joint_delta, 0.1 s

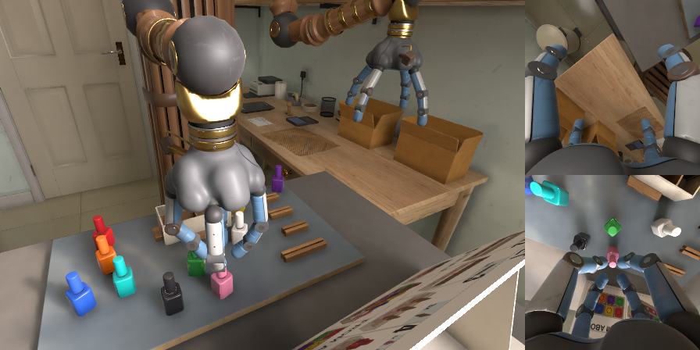R joints 9 24 2 67 -1 -91 -68, 709 -362 117, 0 0 -100, 55 83 0, 31, tips 0 -26 179, 25 0 179, 0 25 179, -25 0 179. L joints -23 10 24 102 -4 -111 88, 599 222 218, 0 -1 -100, 0 -100 1, 195, tips 0 110 179, 110 0 179, 0 -110 179, -110 0 179. Torso joints 686. Camera 1020 -528 445, -68 54 -49, 61 79 2

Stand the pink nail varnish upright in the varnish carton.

R501500500492500509499501t500500500i500500500m500500500r500500500
